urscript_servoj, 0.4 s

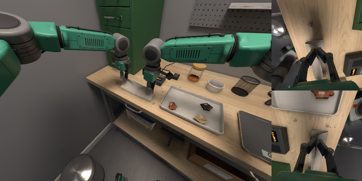R joints 103 8 76 82 -81 -81 13, 540 -18 65, 8 -5 -100, -85 53 -9, 3. L joints 107 19 65 74 -71 -73 -63, 621 144 64, 7 -4 -100, 92 -38 8, 3. Torso joints 308. Base. Head 8 42. Camera 128 13 419, 74 10 -67, 13 -99 0
servoj([1.7977, 0.1476, 1.3248, 1.4277, -1.4129, -1.4135, 0.2311]) # right
rq_move(248) # right
servoj([1.8643, 0.3337, 1.1406, 1.2933, -1.2416, -1.2664, -1.0949]) # left
rq_move(249) # left
set_torso([0.308])
set_base([0.000, 0.000, 0.0000])
set_head([0.1316, 0.7244])

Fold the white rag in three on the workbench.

servoj([1.7007, 0.1485, 1.3589, 1.2347, -1.3003, -1.4372, 0.0333]) # right
rq_move(255) # right
servoj([1.7616, 0.1455, 1.1301, 0.9260, -1.1521, -1.4526, -1.2611]) # left
rq_move(255) # left
set_base([0.000, 0.000, -0.0001])
set_head([0.1286, 0.7224])
